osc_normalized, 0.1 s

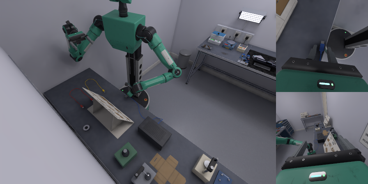R 491 -63 1396, 33 92 -22, 94 -34 2, 110. L 382 195 880, -4 -58 -81, -100 8 -1, 36. Base. Camera 1077 670 1879, -59 -30 -75, -46 89 1

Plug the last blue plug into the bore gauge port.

[0.000, 0.000, 0.000, 0.000, 0.000, 0.000, -1.00, 0.004, -0.013, -0.023, 0.000, 0.000, 0.000, 0.35, 0.000, 0.000, 0.000]
